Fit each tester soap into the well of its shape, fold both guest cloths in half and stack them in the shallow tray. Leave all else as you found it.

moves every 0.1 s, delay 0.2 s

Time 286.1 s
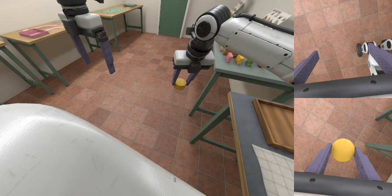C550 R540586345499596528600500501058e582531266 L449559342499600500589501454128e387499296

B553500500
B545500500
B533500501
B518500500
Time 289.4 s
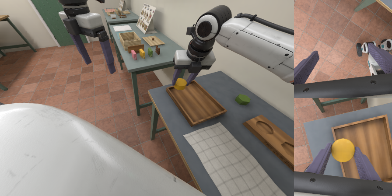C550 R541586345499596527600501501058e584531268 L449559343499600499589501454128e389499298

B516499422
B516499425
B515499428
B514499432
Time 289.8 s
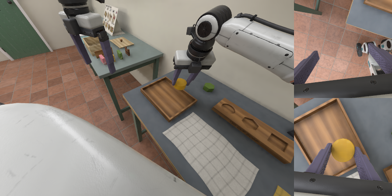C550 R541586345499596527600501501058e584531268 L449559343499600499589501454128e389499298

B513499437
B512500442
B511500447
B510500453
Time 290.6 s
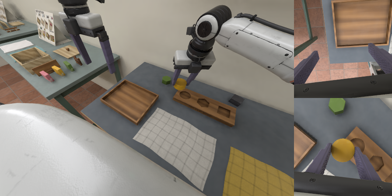C550 R541586345499596527600501501058e583531268 L449559343499600499589501454128e389499298

R498500500 B503500488
R499500500 L499500500
hold
hold
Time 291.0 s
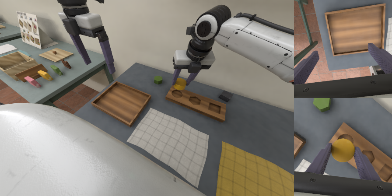C550 R540586345499596527600501501058e583531269 L449559343499600499589501454128e389499298

hold
hold
R502505503
R503511505
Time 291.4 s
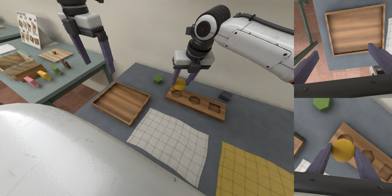C550 R540586345499596527600501501058e583531269 L449559343499600500589501454128e389499298

R504519507
R505524508500501500500
R505526507
R503525505
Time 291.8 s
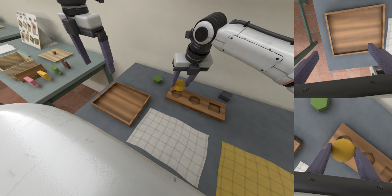C550 R541591347499596527600501501058e582534269 L449559343499600500589501454128e389499298

R501520502
R500514501
R500508500
hold
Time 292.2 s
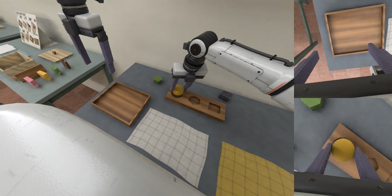C550 R543601349499596527600501500058e582539270 L449559343499600500589501454128e389499298

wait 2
R500500500
R501502500
R501503500
R500503500
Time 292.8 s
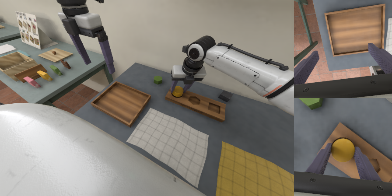C550 R543604349499596527600501500058e582541269 L449559343499600500589501454128e389499298

R500503500
R499503500
R500503500
R500503500
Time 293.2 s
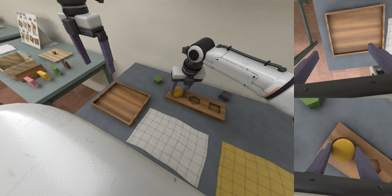C550 R543605349499596527600501500058e582541269 L449559343499600500589501454128e389499298

R500504500
R500504500
R500503500
R500503500
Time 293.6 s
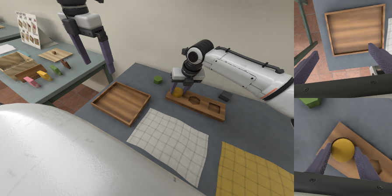C550 R543607349499596527600501500058e582542269 L449559343499600500589501454128e389499298

R500503500
R500504500
R500500500
hold
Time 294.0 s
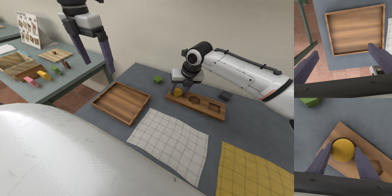C550 R543608349499596527600501500058e582543270 L449559343499600500589501454128e389499298

hold
hold
hold
hold
R500500500500500500521
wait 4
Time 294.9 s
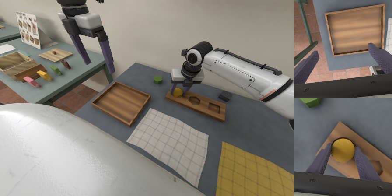C550 R543608349499596527600501500058e582543269 L449559343499600500589501454128e389499298

hold
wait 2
R499490499
R498480497
R500473496500501500500
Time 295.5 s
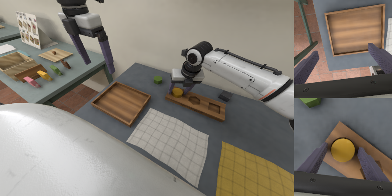C550 R543608349499596527600501500079e582543269 L449559343499600500589501454128e389499298

R503473496500502500500
R513478497500506500500
R523486497500511500500
R534490498501513500500
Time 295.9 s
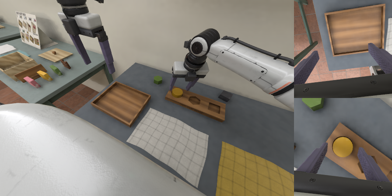C550 R543597348500596528600501499079e583538269 L449559343499600500589501454128e389499298

R544492498501513500504e520495488
R550494499501513500500e521494486
R551495499501513499500
R548497498501513499500
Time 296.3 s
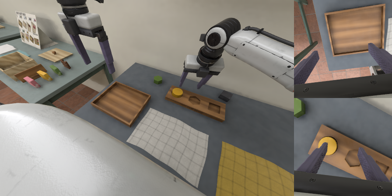C550 R557592347505596528598501481079e590535265 L449559343499600499589501454128e389499298

R545499498501513499497
R543501497500514500500
R542502496500514500500
R541503496501514499500
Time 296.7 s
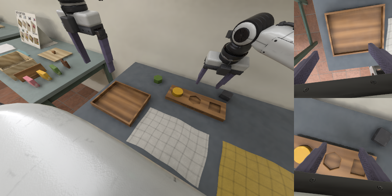C550 R578589346511595528592501462083e597533260 L449558343499600500589501454128e389499298

R539503496501514499500e508498494
R537504496500514499500
R535505496500513499500
R528507497500510499500
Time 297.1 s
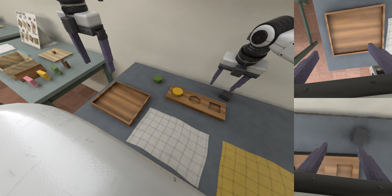C550 R595592344517595526582501443080e601535257 L449559342499600499589501454128e389499298

R519503499501508500500
R510501499
hold
hold
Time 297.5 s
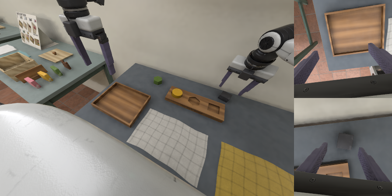C550 R607595342521595523572501430080e602537256 L449561342499600499589501454128e388500298

hold
R501504501
R502509501500500499497
R503514502500500499507
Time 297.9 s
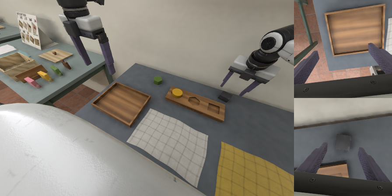C550 R608595342522595523571501430080e602537255 L449560343499600500589501454128e389500298

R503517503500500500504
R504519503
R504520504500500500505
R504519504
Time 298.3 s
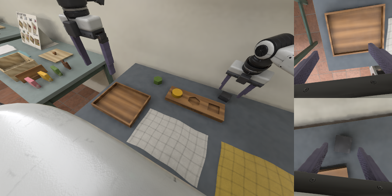C550 R610602343522595523571500430077e602540256 L449560343499600500589501454128e389500298

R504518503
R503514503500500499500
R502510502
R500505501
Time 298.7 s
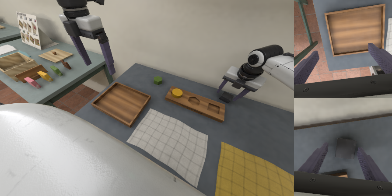C550 R612610345522595523571500429072e600544257 L449560343499600500589501454128e389500298

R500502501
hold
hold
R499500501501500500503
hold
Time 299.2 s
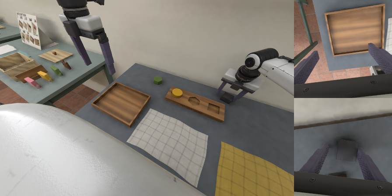C550 R612612345523595522571499430072e599545258 L449560343499600500589501454128e388500298

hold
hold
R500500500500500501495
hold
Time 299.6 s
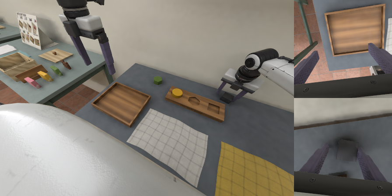C550 R612612345523594523571500429074e600545257 L449560343499600500589501454128e388500298

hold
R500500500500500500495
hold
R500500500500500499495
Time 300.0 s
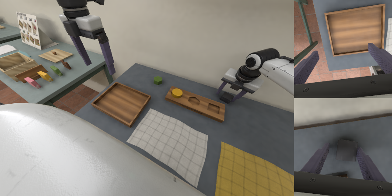C550 R612612345522595523571500429069e600545257 L449560343499600500589501454128e388500298

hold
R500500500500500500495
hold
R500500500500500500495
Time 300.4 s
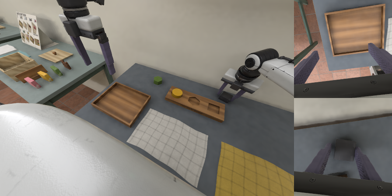C550 R612612345523594523571500429060e600545257 L449560343499600500589501454128e389500298

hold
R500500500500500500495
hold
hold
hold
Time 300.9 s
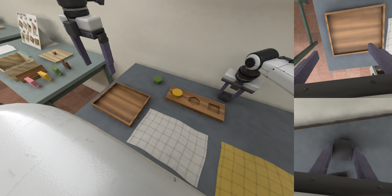C550 R612612345523595523571500429050e600545257 L449560343499600500589501454128e388500298

hold
R500494500499500500505
R499487499
R497480498500500500500
R495478495
R491479492500497500500e509488492
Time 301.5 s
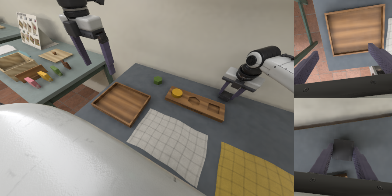C550 R612609345523595522571499430050e599544258 L449560342499600499589501454128e388500298

R487481489500493500500
R481484486500491501500
R477487483500491501500
R476489482500492500500
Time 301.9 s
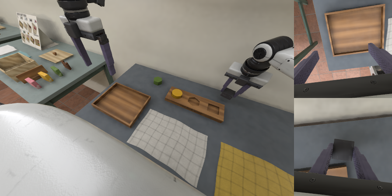C550 R608601342522594524574500433050e603541254 L449562343499600500589501454128e388500298

R476493481499493500500
R475498480499493500500e509498489
R474502479499493501500e508499490
R476504480499494501500
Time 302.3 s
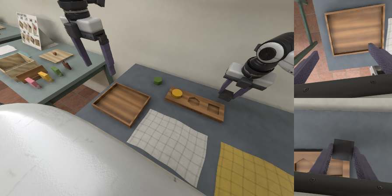C550 R598596334519594527582500443050e609540248 L449562343499600499589501454128e388500298

R479506482499495501500
R485510487500496500500
R491513493500497500500
R495516497
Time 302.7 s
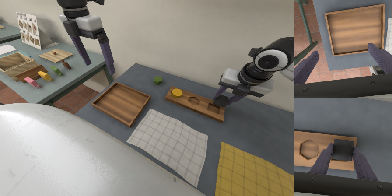C550 R588597326516595528587500451050e612540244 L449560343499600500589501454128e388500298

R498516498
R499509499
R500503500
hold
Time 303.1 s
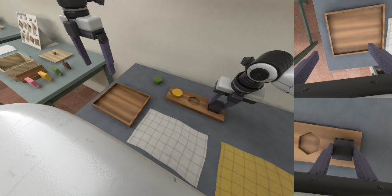C550 R585603324515595528588500453050e613543243 L449561343499600500589501454128e388500298

hold
hold
R501500501
R502501502
R502502501
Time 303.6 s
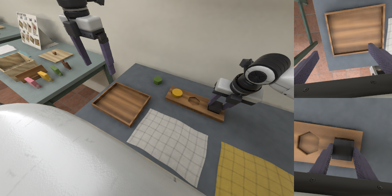C550 R585604324515595528588500453050e613543243 L449561343499600500589501454128e388500298

R501502500
R500503500
R500503500
R500503500
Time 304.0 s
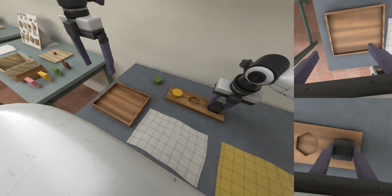C550 R586605324515595528588500453050e613544243 L449561343499600500589501454128e388500298

R500503500
R500503500
R500503500
R500503500
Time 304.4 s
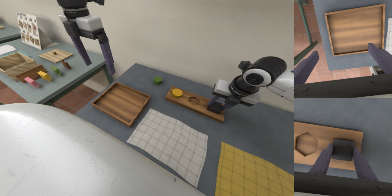C550 R586607324515595528588500453050e613545243 L449561343499600500589501454128e388500298

R500503500
R500503500
R500504500
R500504500
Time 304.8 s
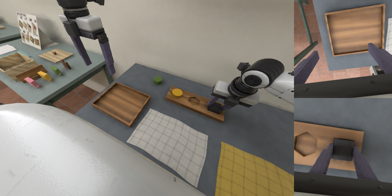C550 R586608324515595528588500453050e612545243 L449561343499600500589501454128e388500298

R500500500
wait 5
R500500500500500500519
hold
hold
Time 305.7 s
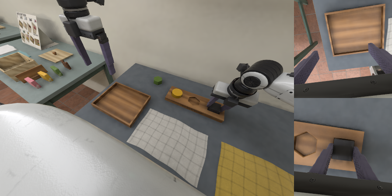C550 R586609324515595529588500453050e612546243 L449561343499600500589501454128e388500298

hold
hold
hold
R499490499
R499479498
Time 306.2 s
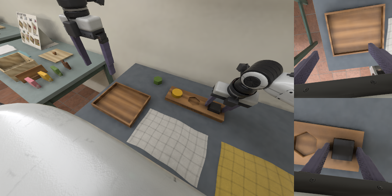C550 R586609324515595529588500453069e613546243 L449561343499600500589501454128e388500298

R498472495499500500500
R497472491498500501495
R496476485496500502500
R497481477494500504500
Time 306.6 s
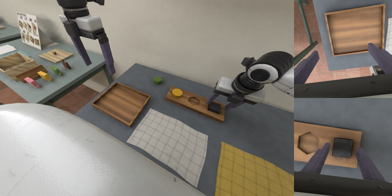C550 R585601323515595528588500453069e613543243 L449561343499600500589501454128e388500298

R499486467492500505500
R501489458492500504495
R501492452492500504500e514494474
R501495449493500504495
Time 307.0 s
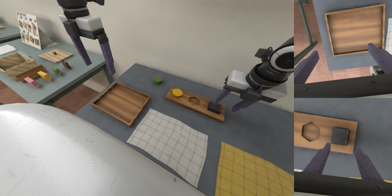C550 R584592313510597521588501453064e615539239 L449561343499600499589501454128e389500298

R501498456494500504500
R501500466495501503500
R500501481
R499501494498500500500
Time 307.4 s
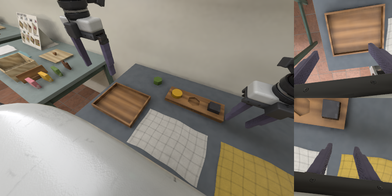C550 R585590293505599512588501453055e621538227 L449561343499600500589501454128e388500298

hold
R500500500
hold
hold
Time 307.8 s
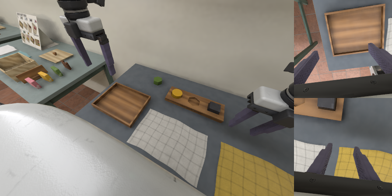C550 R584590288504600509588501453055e622539224 L449561343499600499589501454128e388500298

L498500502500499499500
L496500505500498497500
L493499507501498496500
L492500509501497495500e490511494
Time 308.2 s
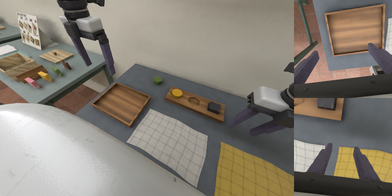C550 R585590288504600509588501453055e622539224 L448561343499600500589500454128e388501298

L491501511501496493500e489513493
L490501512501496492500e487517493
L489503513501496491500e487521495
L489506514501496490500e487524496
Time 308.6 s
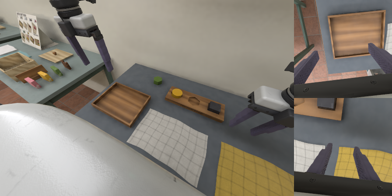C550 R585590288504600509588501453055e622538224 L445561347508600501591493458128e384505296

L491508516500496489500e488528498
L494510517500497488500e490530500
L498513517500498488500
L503515517501500488500e496535505
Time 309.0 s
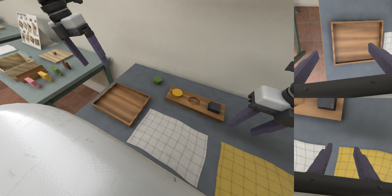C550 R585590288504600509588501453055e622538224 L440563353523597503591479464128e378516294

L509517517501501488500e500536509
L516517518500502488500e505536513
L522518518500504489500e510535518
L530518517501506491500e515531521
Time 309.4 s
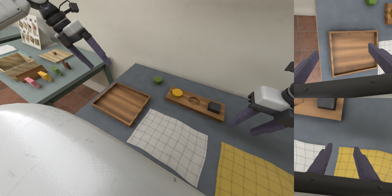C550 R585590288504600509588501453055e622538224 L441569360542591503585462464128e376531297

L537516516501508492500e520526524
L543513514502509493500e524521526
L547511512502511495500e528516527
L549508509503512498500e532509529
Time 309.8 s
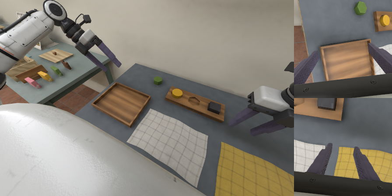C550 R585590288504600509588501453055e622538224 L453577368555584499575450457128e383545306

L550505507504512501500e534503528
L549503504505512503500e535497526
R500500500 L547500503506513504500e535492524
L543498502507512506500e535487522
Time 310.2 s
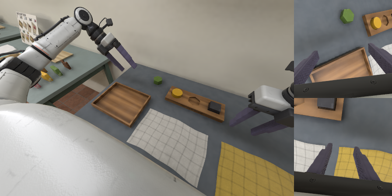C550 R585590288504600509588500453055e622538224 L474581372557582491564449442128e397550318

L538496501508511508500e534483519
L532493501509511509500e531479515
L526492503509510510500e531478513
L522491504509508510500e528478510
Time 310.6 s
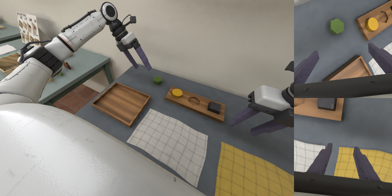C550 R585590288504600509588501453055e622538224 L493580373547588489556461427128e413545328

L518490504510507510500e526477507
L514488505509506509500e522477504
L510488506508505508500e519479502
Re500496499 L508489506508504507500e515482501
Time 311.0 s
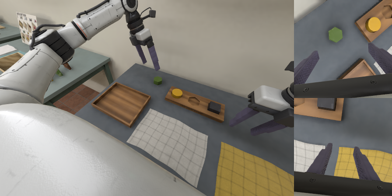C550 R585590288504600509588501453055e622538224 L503576374532595497549480415128e425535333

L506490504507503506500e512485500
L504492504505502505500e510488500
L502494503503501503500e507492500
L501497502502500502500
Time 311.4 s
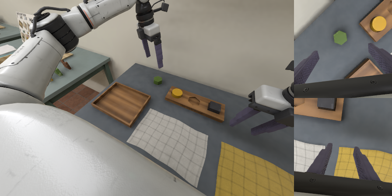C550 R585589288504600509588501453055e622537224 L507571377521598506545496411128e433527334

hold
hold
hold
L501506500500500500495
